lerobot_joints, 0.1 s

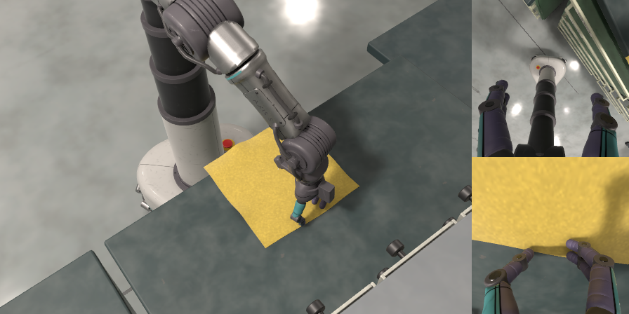R joints 99 44 8 52 -22 -42 -86, 358 -452 893, 6 -6 -100, 52 86 -2, 34, tips 0 -23 96, 8 22 97, -8 22 97. L joints 122 10 71 104 119 72 -6, 276 -9 1087, 0 0 -100, 0 -100 0, 83, tips 0 50 96, 8 -49 97, -8 -49 97. Torso joints 415. Camera 372 -890 1692, -16 55 -82, 98 17 -8
{"right_j1.pos": 98.9, "right_j2.pos": 44.2, "right_j3.pos": 8.4, "right_j4.pos": 51.6, "right_j5.pos": -22.3, "right_j6.pos": -42.2, "right_j7.pos": -86.2, "right_grip.pos": 41, "right_thumb_x.pos": 0.0, "right_thumb_y.pos": -23.3, "right_thumb_z.pos": 95.7, "right_index_x.pos": 7.6, "right_index_y.pos": 21.7, "right_index_z.pos": 96.8, "right_middle_x.pos": -7.6, "right_middle_y.pos": 21.9, "right_middle_z.pos": 96.8, "left_j1.pos": 121.7, "left_j2.pos": 9.8, "left_j3.pos": 70.7, "left_j4.pos": 103.5, "left_j5.pos": 118.8, "left_j6.pos": 71.8, "left_j7.pos": -6.4, "left_grip.pos": 100, "left_thumb_x.pos": 0.0, "left_thumb_y.pos": 50.0, "left_thumb_z.pos": 96.0, "left_index_x.pos": 7.6, "left_index_y.pos": -49.3, "left_index_z.pos": 96.7, "left_middle_x.pos": -7.6, "left_middle_y.pos": -49.3, "left_middle_z.pos": 96.7, "t1.pos": 414.8}

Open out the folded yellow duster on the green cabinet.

{"right_j1.pos": 99.2, "right_j2.pos": 44.1, "right_j3.pos": 8.2, "right_j4.pos": 52.0, "right_j5.pos": -22.4, "right_j6.pos": -42.0, "right_j7.pos": -85.9, "right_grip.pos": 43, "right_thumb_x.pos": 0.0, "right_thumb_y.pos": -24.4, "right_thumb_z.pos": 95.7, "right_index_x.pos": 7.6, "right_index_y.pos": 25.3, "right_index_z.pos": 97.1, "right_middle_x.pos": -7.6, "right_middle_y.pos": 23.5, "right_middle_z.pos": 96.9, "left_j1.pos": 121.7, "left_j2.pos": 9.8, "left_j3.pos": 70.7, "left_j4.pos": 103.5, "left_j5.pos": 118.8, "left_j6.pos": 71.8, "left_j7.pos": -6.5, "left_grip.pos": 100, "left_thumb_x.pos": 0.0, "left_thumb_y.pos": 50.0, "left_thumb_z.pos": 96.0, "left_index_x.pos": 7.6, "left_index_y.pos": -49.3, "left_index_z.pos": 96.7, "left_middle_x.pos": -7.6, "left_middle_y.pos": -49.3, "left_middle_z.pos": 96.7, "t1.pos": 414.7}
